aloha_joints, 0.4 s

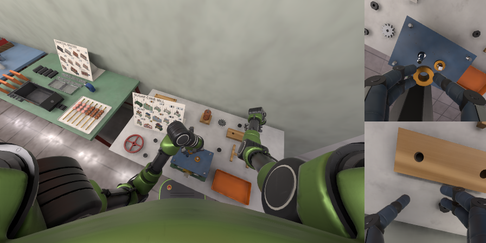R joints 29 27 52 -40 -64 -104, 546 -551 81, 0 0 -100, 2 100 0, 50, tips 0 -34 146, 12 33 146, -12 33 147. L joints -44 -4 134 27 -101 146, 296 -51 318, 0 3 -100, 0 -100 -3, 25, tips 0 20 145, 12 -22 146, -12 -21 146. Torso joints 725. Base. Head 0 60. Camera 100 -3 974, 50 0 -87, 0 -100 0
[-0.771, -0.067, 2.346, 0.465, -1.754, 2.552, 0.20, 0.000, 0.020, 0.145, 0.012, -0.022, 0.146, -0.012, -0.021, 0.146, 0.505, 0.471, 0.902, -0.691, -1.111, -1.818, 0.39, 0.000, -0.034, 0.146, 0.012, 0.033, 0.146, -0.012, 0.033, 0.147, 0.725, 0.000, 0.000, 0.000, -0.001, 1.046]

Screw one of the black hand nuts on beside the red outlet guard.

[-0.769, -0.068, 2.347, 0.466, -1.755, 2.551, 0.08, 0.000, 0.010, 0.142, 0.012, -0.012, 0.143, -0.012, -0.010, 0.143, 0.504, 0.469, 0.906, -0.691, -1.112, -1.818, 0.39, 0.000, -0.033, 0.145, 0.012, 0.033, 0.146, -0.012, 0.032, 0.146, 0.725, -0.001, -0.021, 0.096, 0.000, 1.046]
